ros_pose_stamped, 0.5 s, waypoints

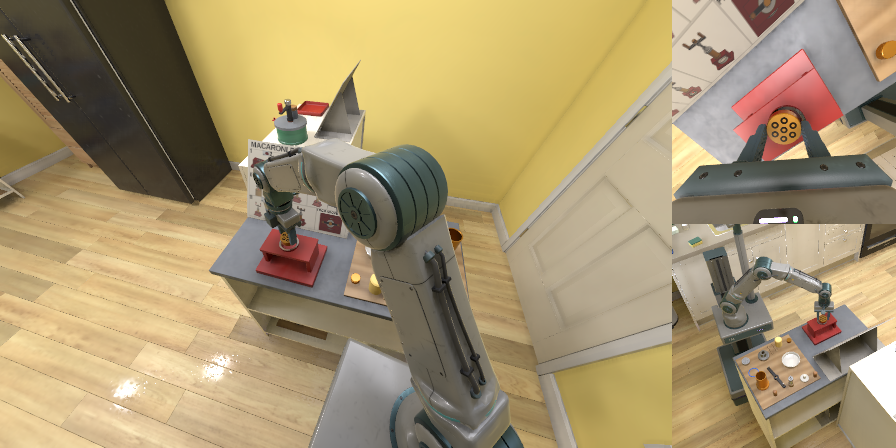R 340 490 932, 0 0 -100, -42 -91 0, 49. Camera -4 182 1465, 62 26 -74, 39 -92 0
pose: {position: {x: 0.3405, y: 0.4895, z: 0.9321}, orientation: {x: -0.976, y: 0.216, z: 0.000, w: 0.001}}
gripper: {position: 0.0488}

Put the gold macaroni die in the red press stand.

pose: {position: {x: 0.3357, y: 0.4866, z: 0.9302}, orientation: {x: -0.977, y: 0.215, z: -0.002, w: -0.001}}
gripper: {position: 0.0384}
